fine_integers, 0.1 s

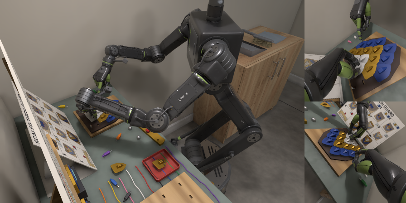R 551 -43 52, 5 9 -99, 51 85 11, 0, tips 33 78 94, 29 110 121, 5 40 64, -10 37 59, -22 38 55. L 574 148 50, -9 -8 -99, -52 86 -2, 5, tips 17 -35 124, 24 -55 125, 6 -55 124, -10 -43 56, -22 -42 51. Base. Camera 294 935 753, 0 -78 -63, -100 2 -2
55108,-4287,5229,8241,29979,1578,0,3318,7789,9398,2886,10999,12143,538,4025,6365,-994,3740,5894,-2182,3785,5474,57418,14781,4979,8096,-29208,816,525,1689,-3493,12379,2390,-5531,12533,614,-5505,12385,-991,-4250,5594,-2184,-4199,5103,0,0,0

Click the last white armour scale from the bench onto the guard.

55157,-4251,5215,8240,29984,1561,0,3304,7807,9425,2876,10931,12128,537,4027,6356,-998,3741,5877,-2161,3795,5480,57399,14935,4506,8110,-29156,737,0,1493,-4606,11991,2226,-4997,12324,553,-5214,12292,-1000,-4263,5562,-2148,-4205,5115,16,0,0
